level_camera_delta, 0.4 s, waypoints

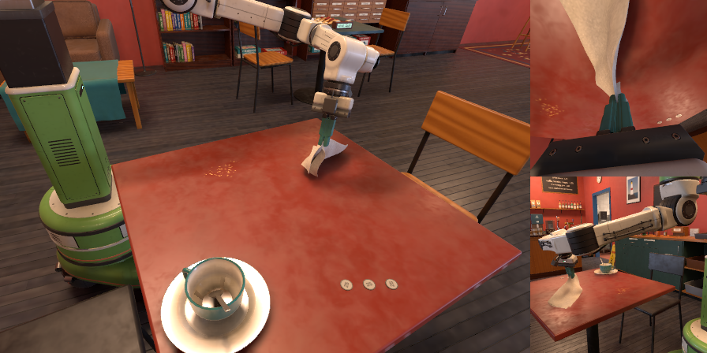R 173 398 711, -14 94 -32, 91 0 -42, 2. Camera 1249, 2 59 81, 100 -3 0

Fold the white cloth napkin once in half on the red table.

R537520515512481505498
